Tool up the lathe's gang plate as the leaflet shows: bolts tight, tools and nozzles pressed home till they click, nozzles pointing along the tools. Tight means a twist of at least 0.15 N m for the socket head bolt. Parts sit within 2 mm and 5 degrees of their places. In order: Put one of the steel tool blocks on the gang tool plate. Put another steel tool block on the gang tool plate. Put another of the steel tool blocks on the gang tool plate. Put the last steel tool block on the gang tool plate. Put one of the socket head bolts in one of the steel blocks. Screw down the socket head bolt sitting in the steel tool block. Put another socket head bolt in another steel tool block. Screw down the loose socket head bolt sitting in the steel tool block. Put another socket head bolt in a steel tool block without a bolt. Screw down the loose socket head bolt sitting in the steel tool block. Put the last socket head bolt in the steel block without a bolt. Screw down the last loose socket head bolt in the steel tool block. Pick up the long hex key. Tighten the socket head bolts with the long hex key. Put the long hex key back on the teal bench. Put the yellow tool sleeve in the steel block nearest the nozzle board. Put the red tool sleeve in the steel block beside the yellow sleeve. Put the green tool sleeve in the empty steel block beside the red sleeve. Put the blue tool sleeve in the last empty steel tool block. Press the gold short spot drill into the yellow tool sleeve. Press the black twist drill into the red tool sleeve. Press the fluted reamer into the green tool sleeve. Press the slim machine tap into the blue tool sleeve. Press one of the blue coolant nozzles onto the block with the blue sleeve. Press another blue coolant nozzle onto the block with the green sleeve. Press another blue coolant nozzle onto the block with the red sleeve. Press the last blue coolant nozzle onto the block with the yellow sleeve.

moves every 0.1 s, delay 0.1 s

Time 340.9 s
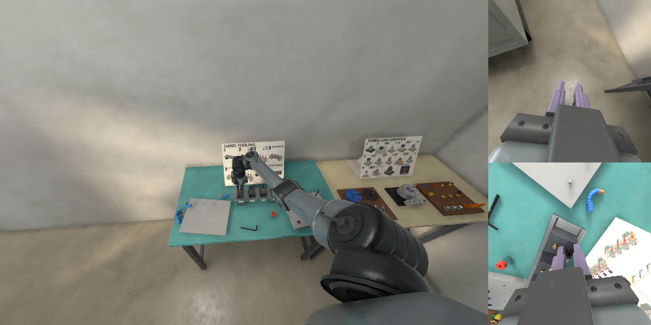C547 R493711396501600500426500568018e540631334 L381680205441579516540512591020e493659159 E435546

R500500500
hold
hold
R500500500500500500482
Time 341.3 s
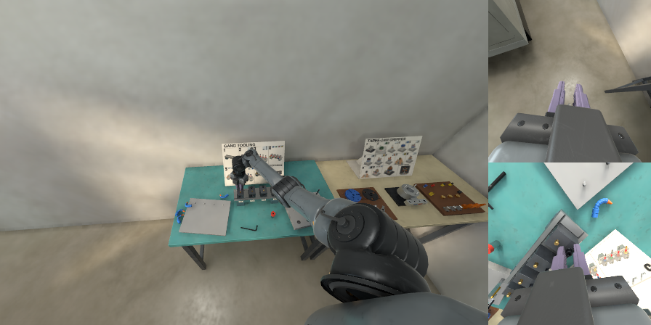C547 R493711396500600500417500555018e540630336 L381680205441579516540512591020e493659159 E435546

hold
hold
hold
hold
R498499501500500501500
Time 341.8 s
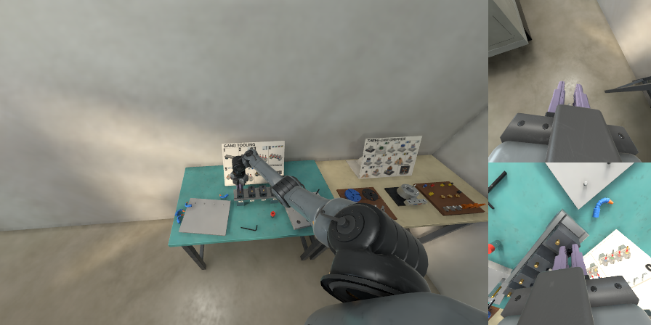C547 R494711396501600500416501555012e540630336 L381680205441579516540512591020e493658159 E435546

R498499501500513501500
R498499501500535501500e498511490
R498499501501549501500
R498499501501553501500
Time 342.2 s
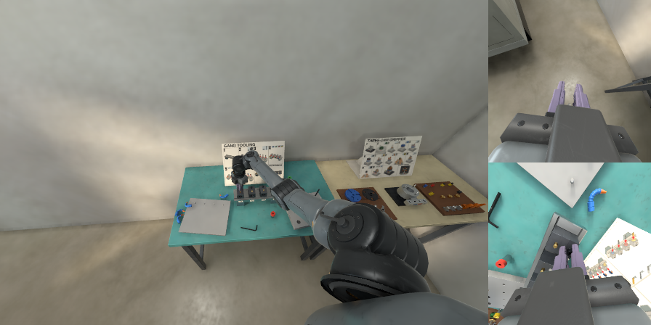C547 R493711396501600500440500580012e540632334 L381680204441579516540512591020e493659159 E435546

R498499501500554501500
R499499501500555501500
R499499501500555501500
R499499500500554501500
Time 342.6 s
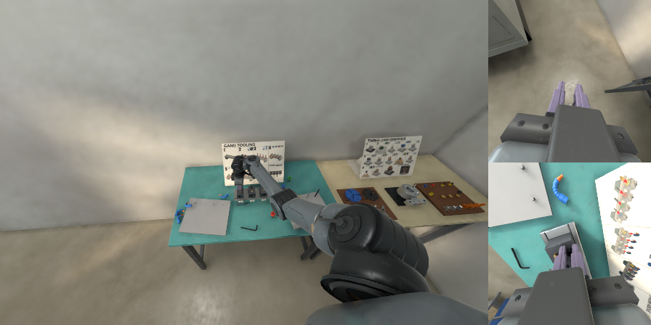C547 R493711396501600500518500598012e538638327 L381680204441579516540512591020e493659159 E435546

R499499500500555501500
R499499500500555501500
R499499500500555500500
R499499500500554500500
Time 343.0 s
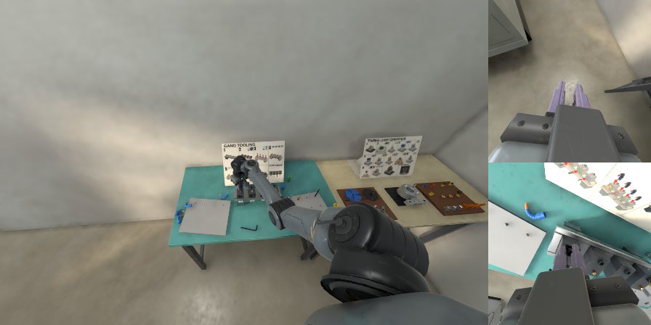C547 R494711396500600500585500553012e536642320 L381680205441579516540512591020e493658159 E435546

R498499500500554501500
R498499499500554501500
R498499499501555501500
R498499499500555501500
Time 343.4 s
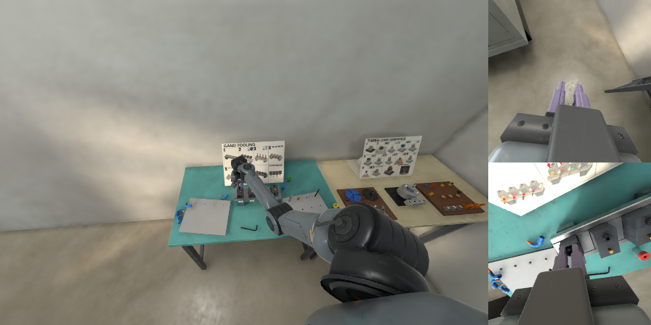C547 R494711396501600500597499474012e533644316 L381680205441579516540512591020e493659159 E435546

R498499500500554501500
R498499500500554501500
R498499500500554501500
R498499500500554501500
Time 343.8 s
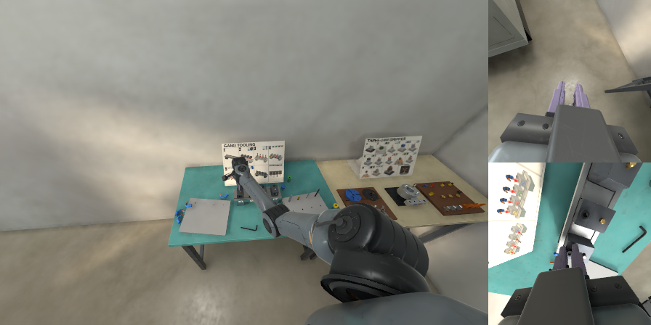C547 R494711396500600500547500412012e530644315 L381680205441579516540512591020e493658159 E435546

R498498500500555501500
R498498500501555501500
R497498500501554501500
R498498500500554501500e485490505
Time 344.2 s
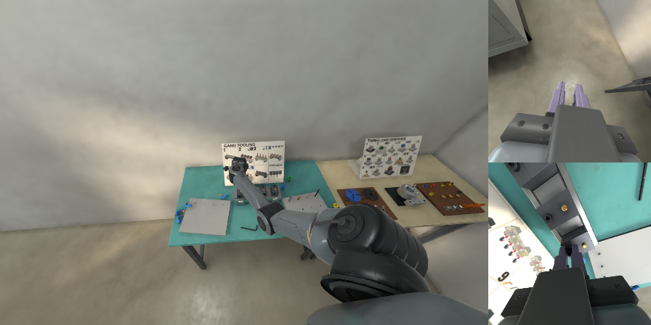C547 R494711396500600500466500406012e525642316 L381680205441579516540512591020e493659159 E435546

R498498501500554501500
R498498501500555501500
R498498501500555501500e483485507
R498498501500555500500
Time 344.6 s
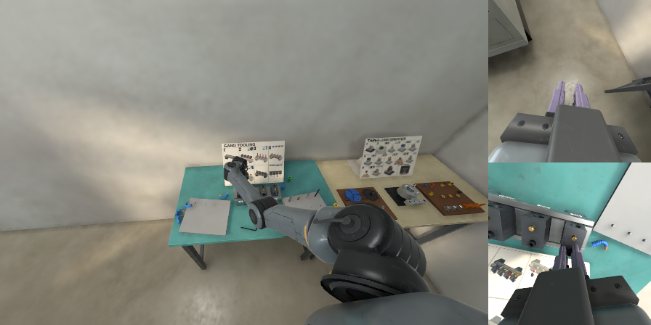C547 R494711396500600500408500461012e517636319 L381680205441579516540512591020e493658159 E435546

R499498501500554500500
R499498501501554501500
R499498501501542500514
R499498501500520500506
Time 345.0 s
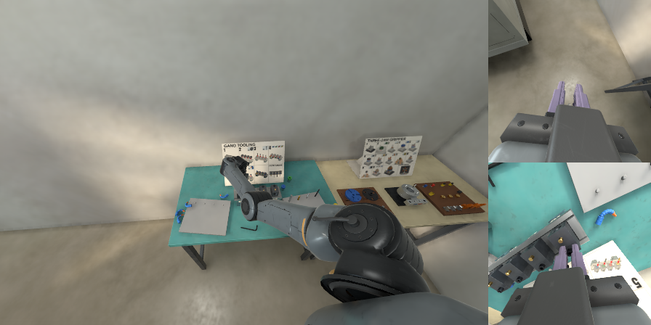C547 R493711396500600500408500539012e511630322 L381680205441579516540512591020e493659159 E435546

hold
hold
R500499500
hold
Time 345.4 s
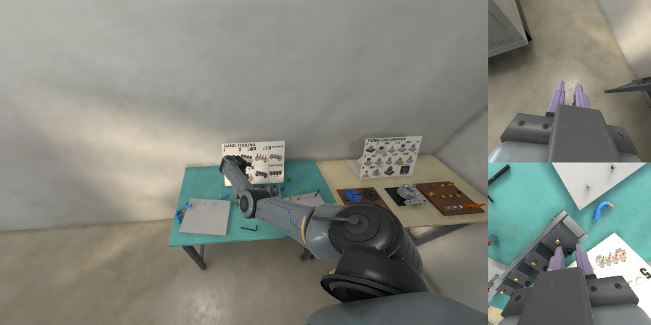C547 R493711396500600500412500548022e509628322 L381680205441579516540512591020e493659159 E435546

hold
hold
R500500500500497500500
R500501500500490500500e504505498
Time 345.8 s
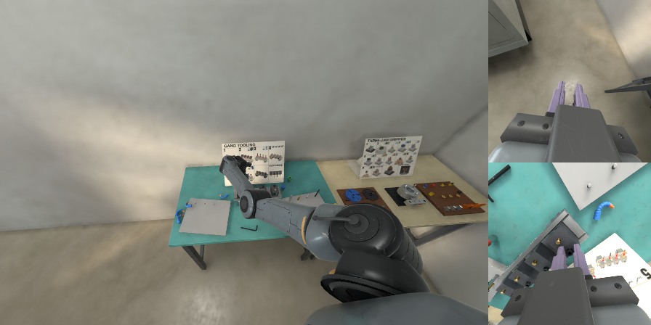C547 R493711396500600500412500547018e509628322 L381680205441579516540512591020e493659159 E435546

R500501500500476500500
R500500500500460500500
R500500501500451500500e513515494
R500501500500448500500
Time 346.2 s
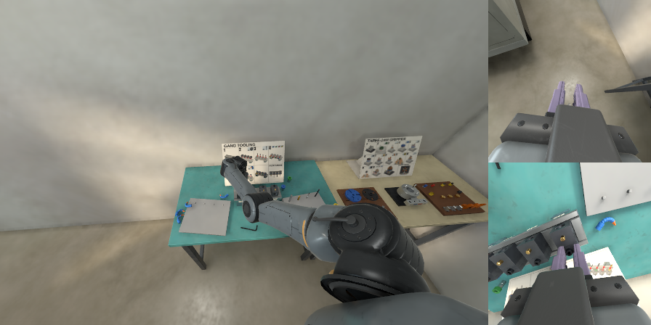C547 R493711396500600500400500503018e512631321 L381680205441579516540512591020e493659159 E435546

R500501499500448500500
R499500500500448500500
R500500500500448500500
R501500500500448500500e519513493
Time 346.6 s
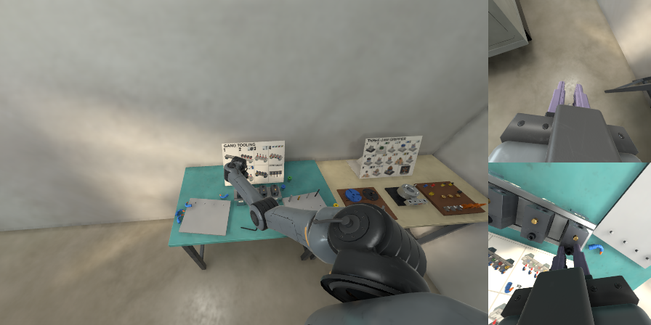C547 R493711396500600500429501430018e519637318 L381680205441579516540512591020e493659159 E435546

R500500500499448500500
R500500501499448501500
R500500501500448501500
R500500500500448501500
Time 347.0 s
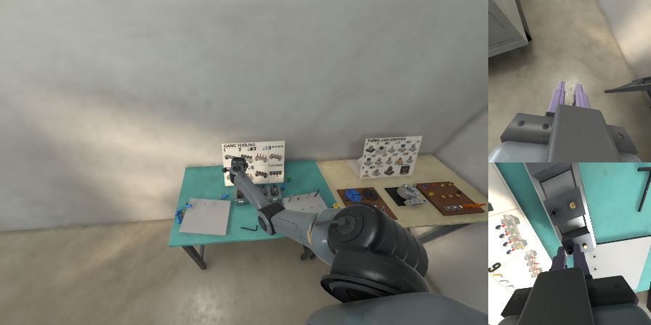C547 R493711396500600500502500400018e526642316 L381680205441579516540512591020e493659159 E435546

R500500500500448500500
R500500500500449500500
R500500500500449501500
R500500500500448500500
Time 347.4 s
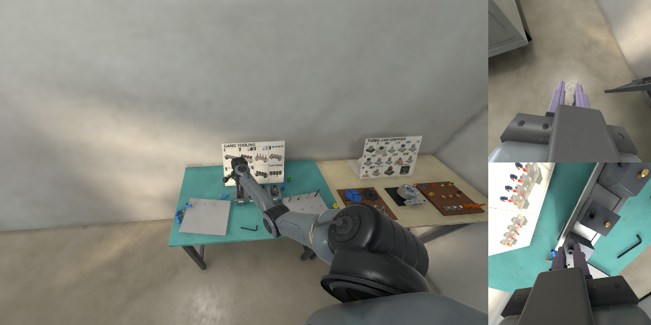C547 R493711396500600500574500432018e530644315 L381680205441579516540511591020e493659159 E435546

R500500500500448500500
R500500501499448500500
R500500500499448500500
R500499500500448500500
